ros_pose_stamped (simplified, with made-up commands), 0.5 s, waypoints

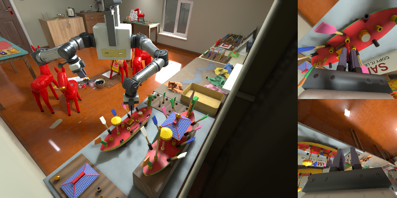R 473 -158 1080, -13 24 -96, -99 -14 10, 20. L 631 164 925, 0 0 -100, -9 100 0, 9. Base. Camera 1337 208 1552, -78 8 -62, 6 100 4
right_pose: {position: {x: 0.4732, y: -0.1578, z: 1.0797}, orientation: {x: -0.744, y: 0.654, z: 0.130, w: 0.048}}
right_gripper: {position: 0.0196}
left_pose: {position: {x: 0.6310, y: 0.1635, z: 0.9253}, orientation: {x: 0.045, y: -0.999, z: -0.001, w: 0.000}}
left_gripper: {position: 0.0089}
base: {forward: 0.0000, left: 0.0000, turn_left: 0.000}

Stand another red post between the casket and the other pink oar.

right_pose: {position: {x: 0.4730, y: -0.1574, z: 1.0795}, orientation: {x: -0.744, y: 0.654, z: 0.130, w: 0.049}}
right_gripper: {position: 0.0202}
left_pose: {position: {x: 0.6313, y: 0.1650, z: 0.9136}, orientation: {x: 0.045, y: -0.999, z: -0.001, w: 0.000}}
left_gripper: {position: 0.0000}
